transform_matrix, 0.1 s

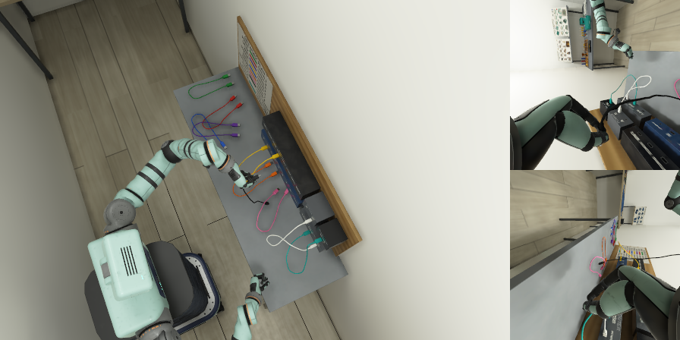R 457 -187 950, 71 -8 -70, 11 99 0, 0, tips 13 32 105, 14 47 105, 5 36 62. L 539 132 1281, 71 -3 -71, 4 100 0, 1, tips 14 -29 104, 13 -48 106, 6 -38 53. Base. Camera 332 -266 2576, 17 31 -94, 90 -43 2
right matrix: -0.701 0.106 0.705 0.457 0.071 0.994 -0.078 -0.187 -0.710 -0.005 -0.705 0.950; gripper: 0.000; thumb: 0.013 0.032 0.105; index: 0.014 0.047 0.105; middle: 0.005 0.036 0.062
left matrix: -0.706 0.045 0.707 0.539 0.033 0.999 -0.030 0.132 -0.707 0.003 -0.707 1.281; gripper: 0.001; thumb: 0.014 -0.029 0.104; index: 0.013 -0.048 0.106; middle: 0.006 -0.038 0.053
base: 0.000 0.000 0.000

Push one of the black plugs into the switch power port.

right matrix: -0.701 0.105 0.705 0.457 0.071 0.994 -0.077 -0.187 -0.710 -0.004 -0.705 0.950; index: 0.014 0.047 0.106
left matrix: -0.705 0.025 0.709 0.540 0.018 1.000 -0.018 0.133 -0.709 0.001 -0.705 1.313; gripper: 0.000; thumb: 0.015 -0.050 0.096; index: 0.017 -0.027 0.097
